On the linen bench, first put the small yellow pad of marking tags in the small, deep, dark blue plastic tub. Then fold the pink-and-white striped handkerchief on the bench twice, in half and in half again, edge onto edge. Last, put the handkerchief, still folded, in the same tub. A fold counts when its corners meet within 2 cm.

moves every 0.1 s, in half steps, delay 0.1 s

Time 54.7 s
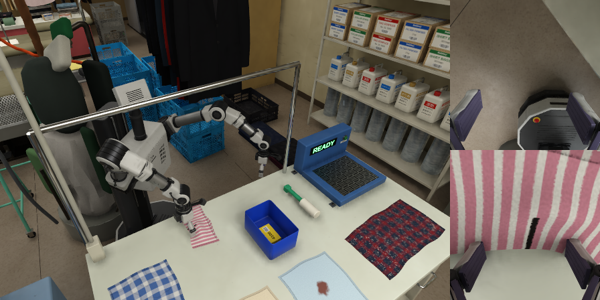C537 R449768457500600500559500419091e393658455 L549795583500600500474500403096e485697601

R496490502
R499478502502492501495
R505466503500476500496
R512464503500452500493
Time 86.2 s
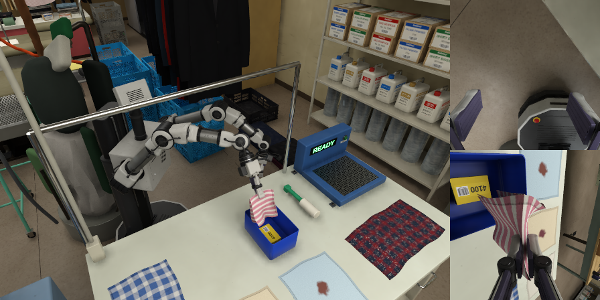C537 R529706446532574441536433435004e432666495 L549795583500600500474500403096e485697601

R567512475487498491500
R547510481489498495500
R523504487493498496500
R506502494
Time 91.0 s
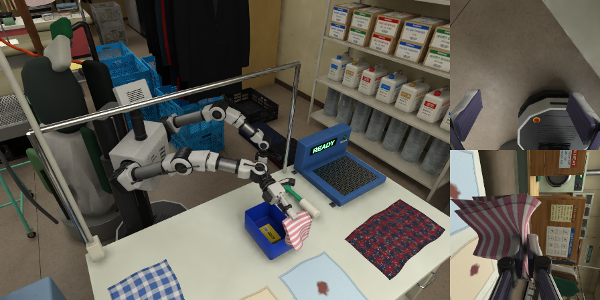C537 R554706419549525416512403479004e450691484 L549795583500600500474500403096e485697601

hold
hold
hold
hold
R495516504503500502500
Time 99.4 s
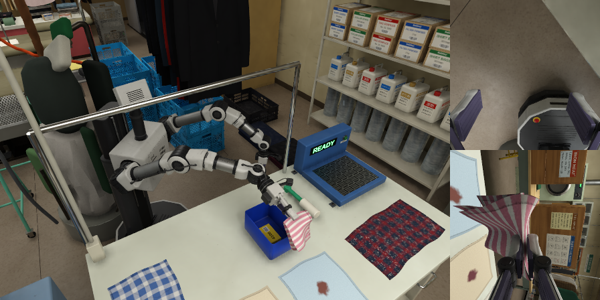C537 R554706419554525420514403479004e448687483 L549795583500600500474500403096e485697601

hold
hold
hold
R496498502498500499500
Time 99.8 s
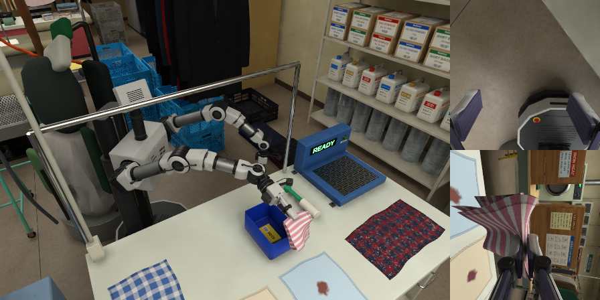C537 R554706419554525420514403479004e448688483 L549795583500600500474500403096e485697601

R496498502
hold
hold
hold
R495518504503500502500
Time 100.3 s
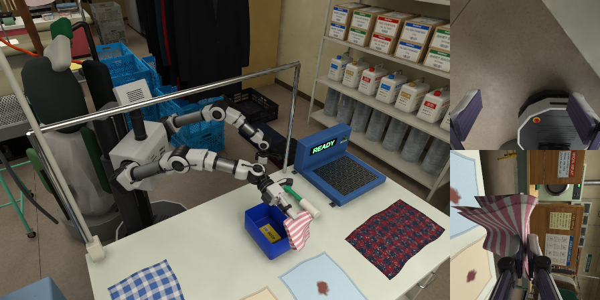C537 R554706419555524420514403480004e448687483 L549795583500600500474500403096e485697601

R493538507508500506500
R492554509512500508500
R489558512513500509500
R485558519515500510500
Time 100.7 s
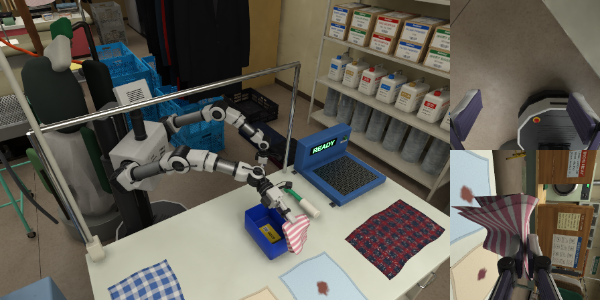C537 R554714420553531421517405475004e448688483 L549795583500600500474500403096e485697601

R481552528518500512500
R475544536523500516500
R471540543527500518500
R470538545528500519500
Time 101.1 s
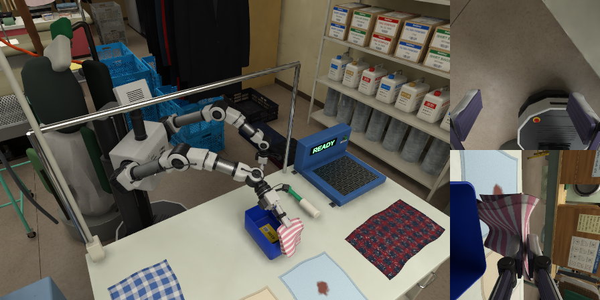C537 R550724426550545426525411463004e447686485 L549795583500600500474500403096e485697601

R471538546530500520500
R474542543532500521500
R475544541532500521500
R474546538530500523500
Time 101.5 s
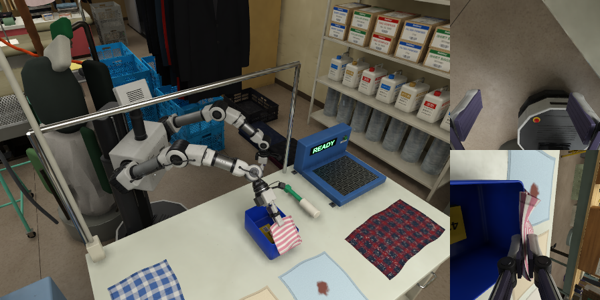C537 R545733434543565437536424446004e446683487 L549795583500600500474500403096e485697601

R475548536532498524500
R479554534533498522500
R480558530533500522500
R481556528532500521500
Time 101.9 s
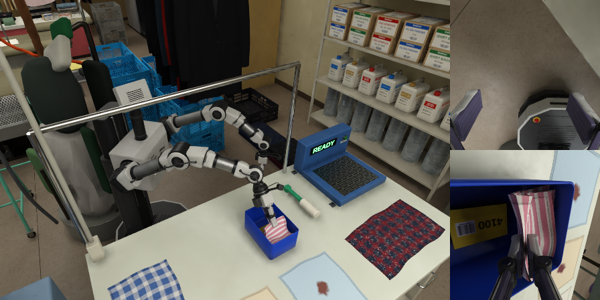C537 R542743441532582453547443432004e447685486 L549795583500600500474500403096e485697601

R480552530532500521500
R479546532530500520500
R478540533530500520500
R480532530527500518500
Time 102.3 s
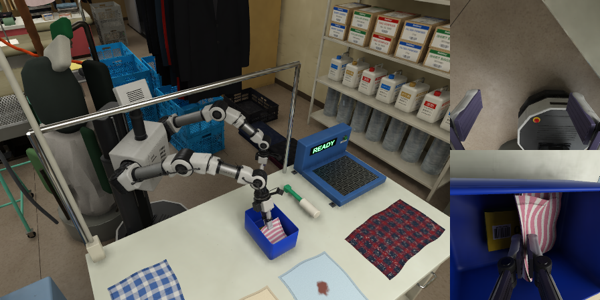C537 R538753447520594471553465423004e451692483 L549795583500600500474500403096e485697601

R483524525523500516500
R487514515515500510500
hold
hold
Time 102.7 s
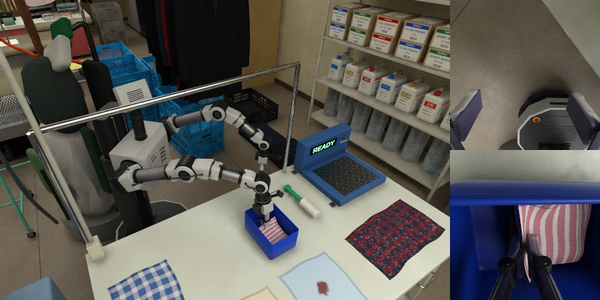C537 R536757451511598484555480419004e453699481 L549795583500600500474500403096e485697601

hold
hold
hold
R494500501
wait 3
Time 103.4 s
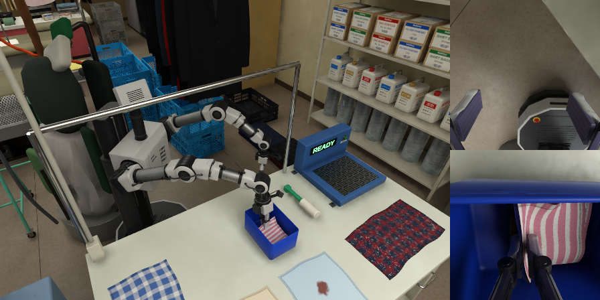C537 R536757451511598484555480419004e453699481 L549795583500600500474500403096e485697601

R495498504500500500511
R494498506502500501522
R492496509505500503500
R491492510507500504500
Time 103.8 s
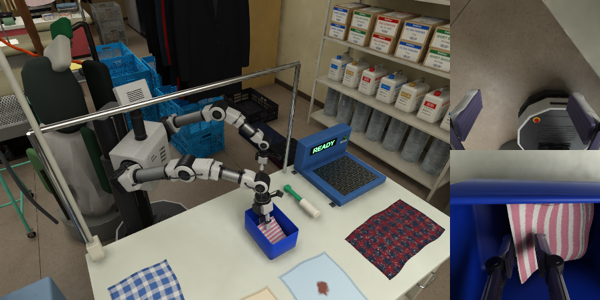C537 R536757452510598484556481419026e453699481 L549795583500600500474500403096e485697601

R491480510
R491464506
R492438504495500497500
R493418503490500493500
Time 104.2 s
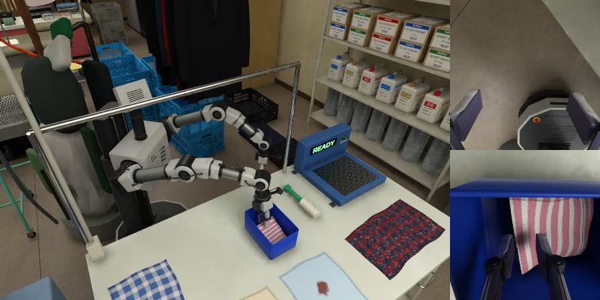C537 R535752453509599487556484419026e453699481 L549795583500600500474500403096e485697601

R496404502483500489500
R497404498478500485500
R499420494480500487500
R499438494485500490500
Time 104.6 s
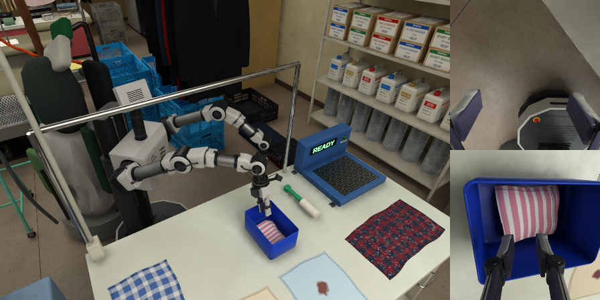C537 R535734453517595475554470421026e449690485 L549795583500600500474500403096e485697601

R499468497492500494500
R498488499
hold
hold
hold
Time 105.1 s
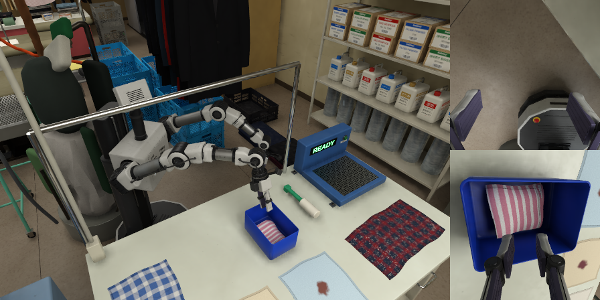C537 R535728452520593470553464423026e447686486 L549795583500600500474500403096e485697601

R478490512503502499500
R460482524504504501505
R439472536507506504500
R429468544508506506504
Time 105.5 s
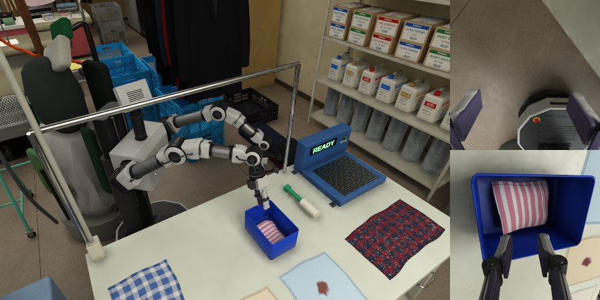C537 R531727455519594472552466421031e444680488 L549795583500600500474500403096e485697601

R424470545510506507500
R422474544510506507500
R417482541512508508500
R417488538512506508505
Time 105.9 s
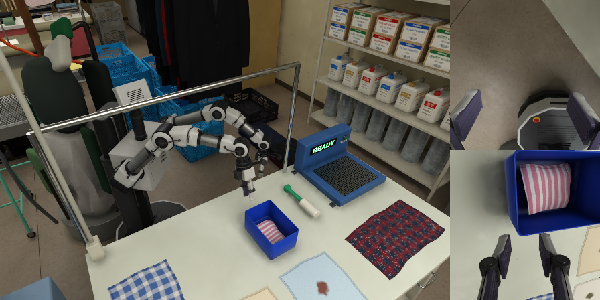C537 R516721464515596477549472418034e432666493 L549795583500600500474500403096e485697601

R415492537512506508500
R417492533510506507500
R431494528508506506500
R451496520506504506500
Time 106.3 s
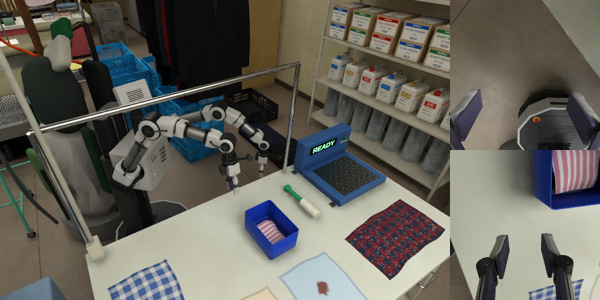C537 R501720471511598482547479414039e420656498 L549795583500600500474500403096e485697601

R473498511
R489498505502500504500
hold
hold
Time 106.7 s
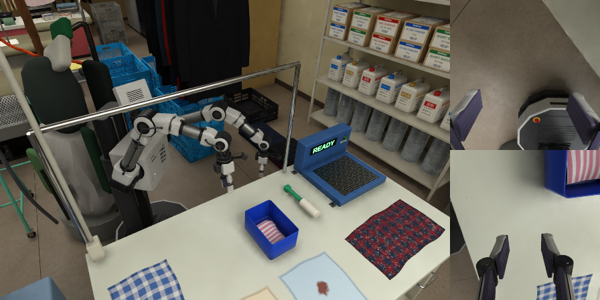C537 R496720473508598484546482413039e415653500 L549795583500600500474500403096e485697601

hold
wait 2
R500498500
hold
hold
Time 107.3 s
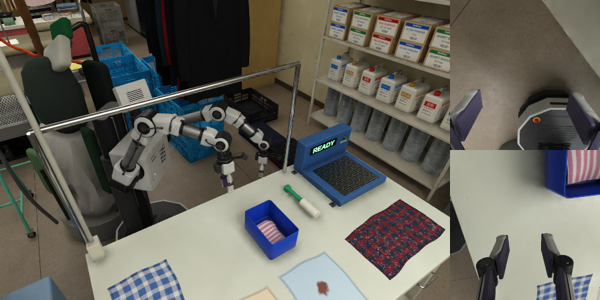C537 R496720473508598484546483413039e415654500 L549795583500600500474500403096e485697601

hold
hold
hold
hold
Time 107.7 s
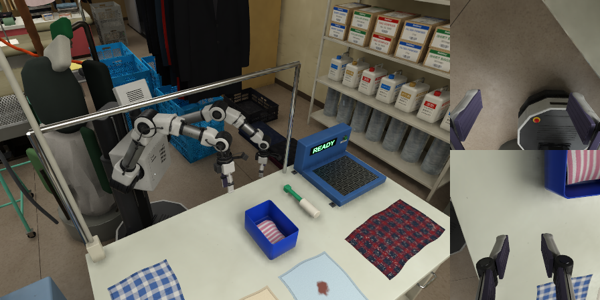C537 R496720473508598484546483413039e416654500 L549795583500600500474500403096e485697601

hold
hold
hold
hold
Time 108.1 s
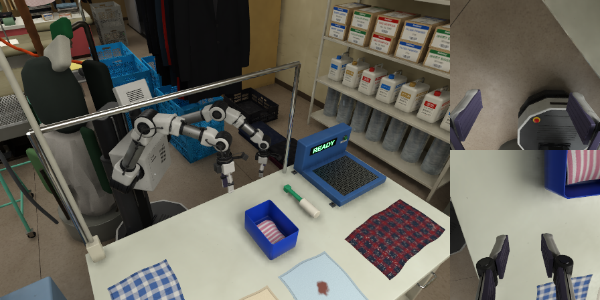C537 R496720473508598484546483413039e416654500 L549795583500600500474500403096e485697601

done
